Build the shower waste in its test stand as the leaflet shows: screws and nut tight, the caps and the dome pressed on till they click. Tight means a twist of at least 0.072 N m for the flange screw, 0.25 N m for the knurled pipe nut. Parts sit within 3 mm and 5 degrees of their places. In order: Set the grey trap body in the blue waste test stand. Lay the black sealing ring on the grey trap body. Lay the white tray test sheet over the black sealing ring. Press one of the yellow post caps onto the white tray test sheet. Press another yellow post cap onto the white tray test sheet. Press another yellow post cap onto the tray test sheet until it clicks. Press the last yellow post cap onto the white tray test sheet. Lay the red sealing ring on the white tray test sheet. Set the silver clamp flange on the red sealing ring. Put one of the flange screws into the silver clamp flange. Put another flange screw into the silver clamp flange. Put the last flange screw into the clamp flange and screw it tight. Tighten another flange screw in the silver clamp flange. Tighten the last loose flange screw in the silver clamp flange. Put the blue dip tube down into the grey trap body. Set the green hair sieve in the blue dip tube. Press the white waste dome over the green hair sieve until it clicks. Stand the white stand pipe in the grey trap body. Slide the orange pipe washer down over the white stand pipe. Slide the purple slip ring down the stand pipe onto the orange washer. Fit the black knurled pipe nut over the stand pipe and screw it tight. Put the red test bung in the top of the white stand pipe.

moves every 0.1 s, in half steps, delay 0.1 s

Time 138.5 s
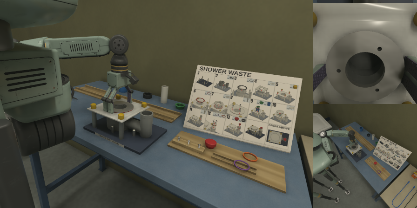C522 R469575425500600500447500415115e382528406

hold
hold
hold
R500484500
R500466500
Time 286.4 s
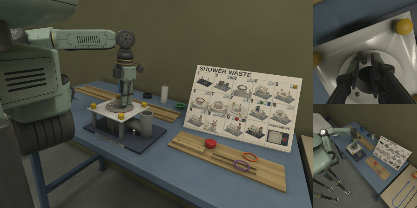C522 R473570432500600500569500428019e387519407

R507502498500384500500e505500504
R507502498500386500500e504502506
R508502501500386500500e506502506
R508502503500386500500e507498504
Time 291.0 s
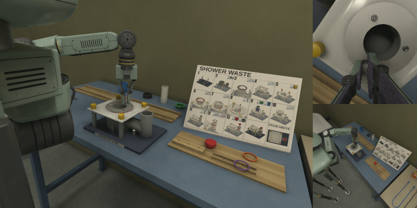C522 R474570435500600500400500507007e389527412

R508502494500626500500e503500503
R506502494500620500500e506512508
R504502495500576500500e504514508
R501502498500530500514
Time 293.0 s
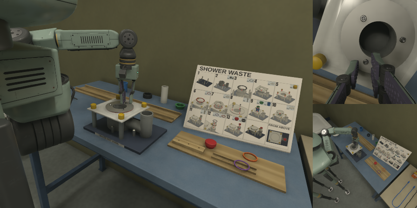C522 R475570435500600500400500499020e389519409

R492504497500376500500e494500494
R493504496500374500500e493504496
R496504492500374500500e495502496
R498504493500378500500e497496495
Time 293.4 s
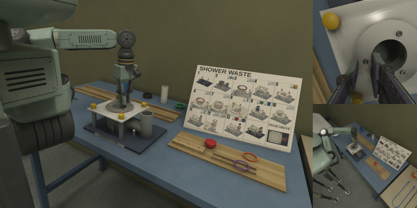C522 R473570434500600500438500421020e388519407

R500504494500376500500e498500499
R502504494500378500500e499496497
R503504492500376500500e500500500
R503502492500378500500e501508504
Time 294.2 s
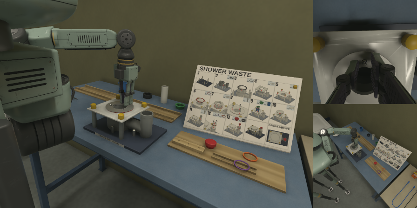C522 R474570432500600500589500455020e388518407

R508502501500378500500e507498504
R508502503500374500500e506506508
R505502504500386500500e504508508
R503504505500426500500
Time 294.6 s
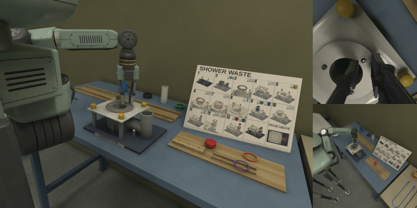C522 R476570431500600500587500549020e389519409

hold
hold
hold
hold
R497504501500500500480
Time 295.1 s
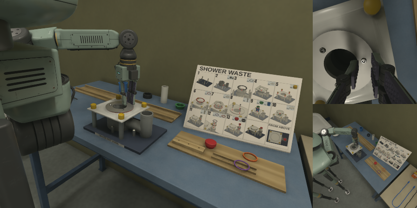C522 R476570432500600500574500568020e389518408

hold
hold
hold
hold
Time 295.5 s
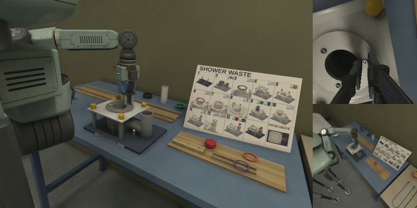C522 R476570432500600500573500568008e389518408

hold
hold
hold
R499502502500510500500
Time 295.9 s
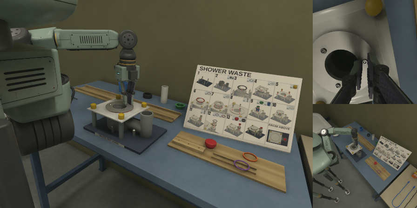C522 R476570432500600500573500568007e389518408

R498502499500550500500
R496502499500594500500
R494502498500620500500
R494502500500628500500e496534511
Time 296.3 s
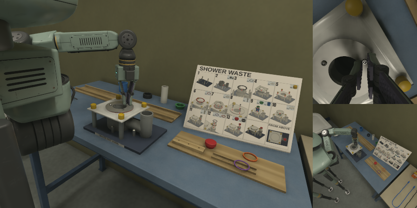C522 R475570431500600500595500531007e388522410

R495502503500626500500e496520505
R495502503500624500500e496504499
R496502505500624500500e497498497
R496502505500626500500e497498497
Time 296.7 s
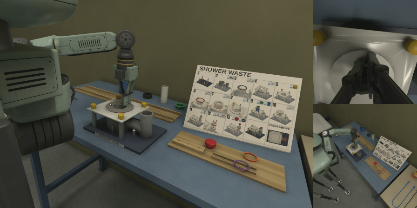C522 R473570432500600500584500446007e388527411

R498502506500626500500e499498497
R500502506500628500500e497506501
R500502506500626500500e501504503
R502502507500626500500e503508505
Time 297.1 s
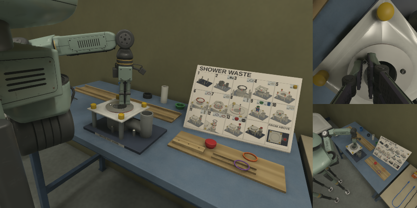C522 R473570433500600500500500400007e387527411

R504502506500624500500e504496501
R504502506500626500500e505500504
R507502504500626500500e504494501
R508502503500626500500e506504506
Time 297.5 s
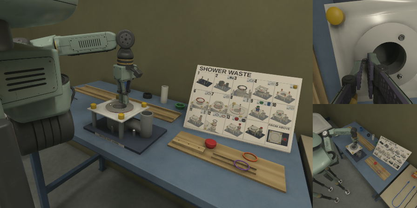C522 R473570435500600500423500436007e388527411

R511502499500626500500e506502506
R509502497498626499500e506506506
R511502493498626499500e505502504
R509502491497624501500e506506506
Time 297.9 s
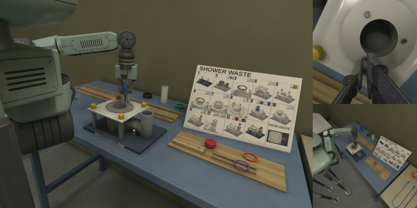C522 R474570436500600501400500507005e389527412

R508502488497626501500e505498504
R505502485497618501500e504514508
R501502485497576501500e500516506
R499502485496532501514
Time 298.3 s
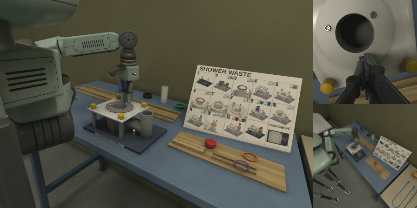C522 R476570436501600502438499579000e390528413

hold
hold
hold
hold
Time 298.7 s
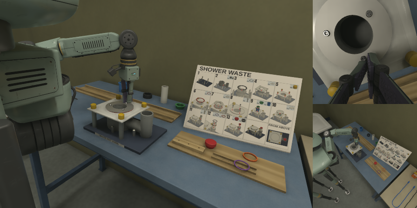C522 R477570435501600502444499583011e390530414

hold
hold
hold
R500498500
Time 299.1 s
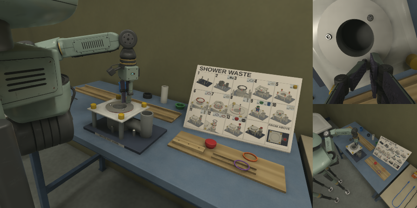C522 R476570434501600500444500583016e390530414

R500490500
R500478500
R500470500
R501472498
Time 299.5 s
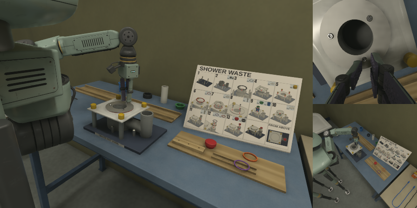C522 R476566434500600500444500583019e391528413

R500480500
R500490500
hold
hold
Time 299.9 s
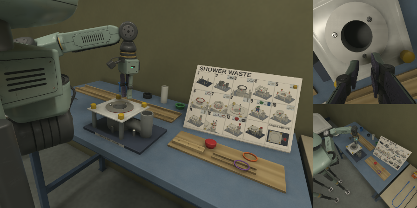C522 R476563434500600500444500583020e391526413

R500496500
R500492500
R500492500
hold
hold
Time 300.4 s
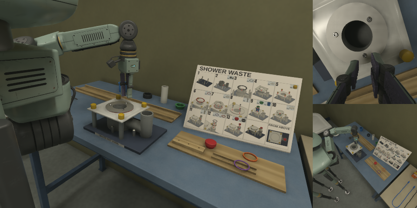C522 R476562434500600500444500583020e391526413

hold
B501502500
B502507500
B504513500
B507520500
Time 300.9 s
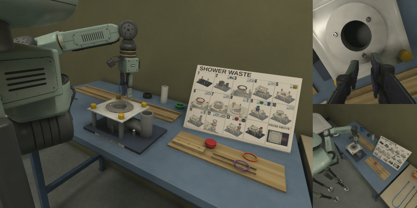C522 R475562435500600500444500583020e389526415

B509527500
B511533500
B512537500
B513539500
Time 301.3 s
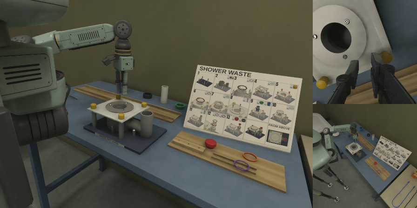C522 R468562443500600500444500583020e383526423

B514542500
B514541500
B514541500
B513538500
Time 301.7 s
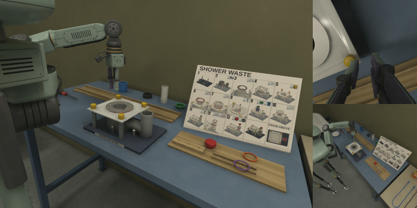C522 R456562457500600500444500583020e372526436

B512536500
B511532500
B509526500
B507519500
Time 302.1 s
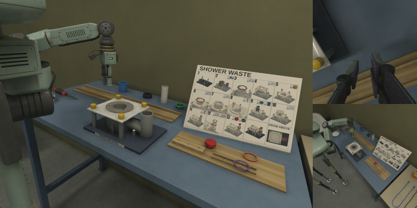C522 R446562469500600500444500583020e362526449

B504513500
hold
hold
hold
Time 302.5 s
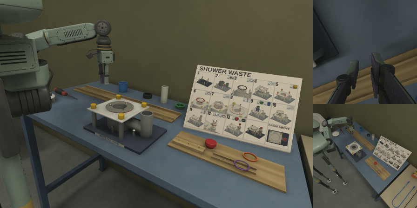C522 R442562474500600500444500583020e358526453

hold
hold
R501484504500496500500
R503468511500488500506
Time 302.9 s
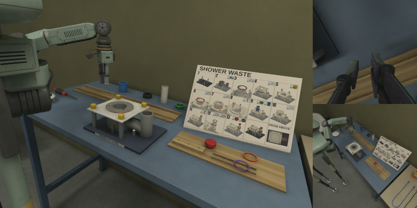C522 R442562474500600500444500583020e358526453

R504462544500472500500
R506468578500456500500
R508486610500434500500
R508504627500416500500
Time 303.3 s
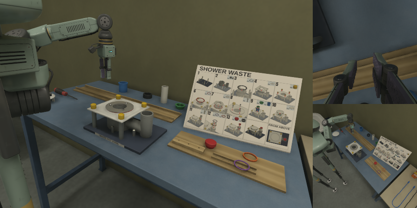C522 R443555485500600500425500567026e364520455

R508518629500406500500
R506524626502404501500
R507530625502404501500
R509534625504402501500
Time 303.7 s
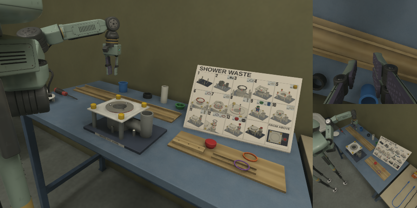C522 R445558508500600498401500516026e373519459

R509544625504406501500
R509550619504416501500
R505560599502432501500
R504562571504450501500
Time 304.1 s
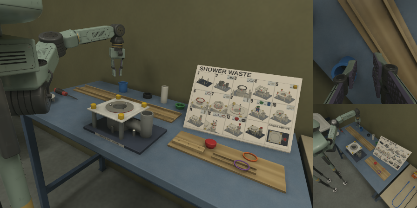C522 R446566533500600498412499452026e390523466

R502552539504470501500
R501536515504484499500
R498522506
hold
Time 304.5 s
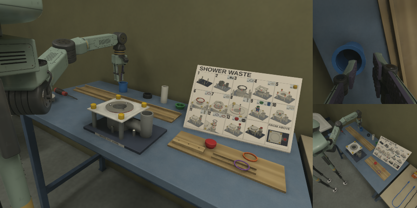C522 R447576543500600499427499431026e398529469

hold
R503500499500500500500
hold
R504508501
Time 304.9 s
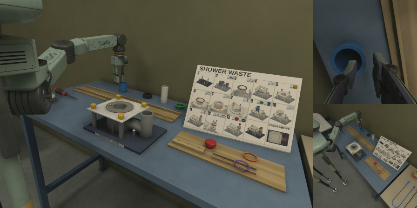C522 R447577543500600500428500431026e397530469

R504516501
R504520501
R500520500
hold
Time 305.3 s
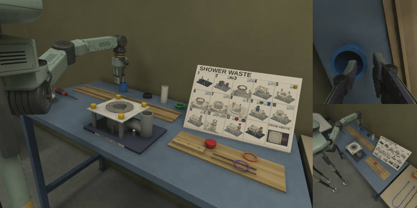C522 R447580543500600500428500431026e397531469

hold
hold
R500500500500500500474
hold
hold
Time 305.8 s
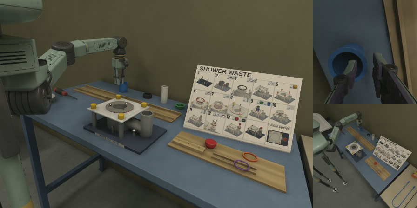C522 R447581543500600500428500431025e396531469

hold
hold
hold
hold
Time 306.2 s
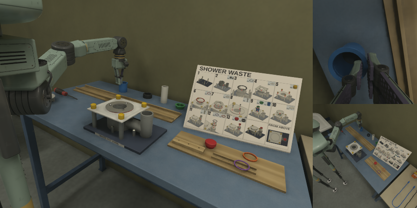C522 R447581543500600500428500431007e396531469

hold
hold
hold
hold
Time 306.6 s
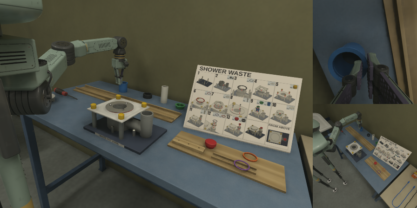C522 R447581543500600500428500431007e396531469

hold
R503500499
hold
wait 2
R500492500
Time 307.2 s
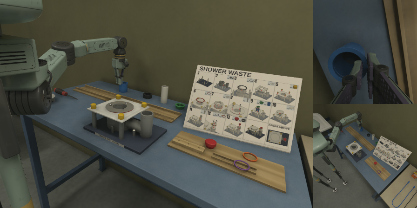C522 R447581543500600500428500431007e397531469

R500480500
R501464498
R501454498
R500458500
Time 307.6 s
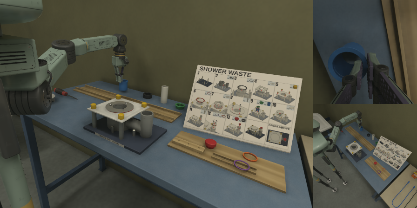C522 R448576543500600500428500431007e397530469

R499472502
hold
R500496500
hold
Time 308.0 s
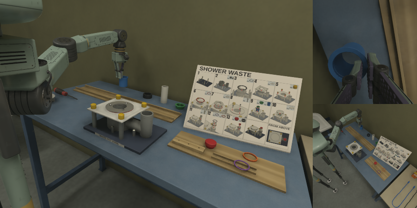C522 R448571543500600500428500431007e400527469

hold
B500499500
B500495500
B500487500
B500478500
B500470500
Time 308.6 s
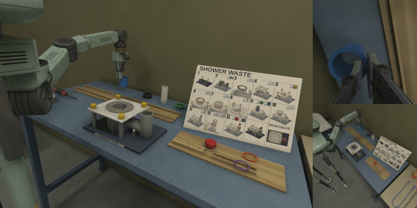C522 R449571542500600500428500431007e401527467

B499465500
B499463500
B500462500
B500465500
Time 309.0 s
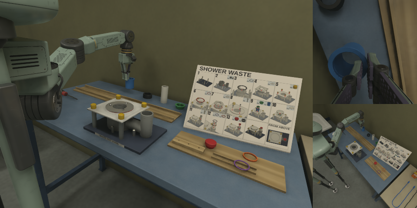C522 R461571535500600500428500431007e413527460

B500468500
B500476500
B500484500
hold
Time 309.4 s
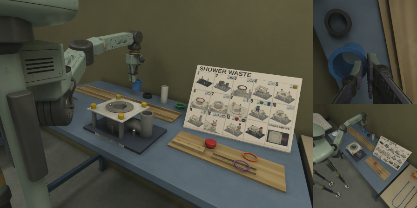C522 R472571528500600500428500431007e424527453

hold
hold
hold
hold
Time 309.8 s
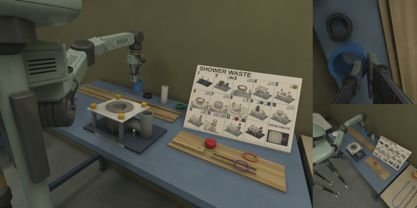C522 R473571527500600500428500431007e425527452

hold
hold
R501486498
R499470489
R497450463501498498500
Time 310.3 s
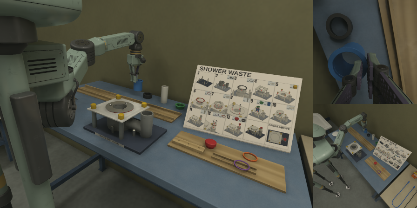C522 R473571527500600500428500431007e426527452

R494442435501496498500
R491444406503494497500
R490452385501492496500
R489462374501492496500
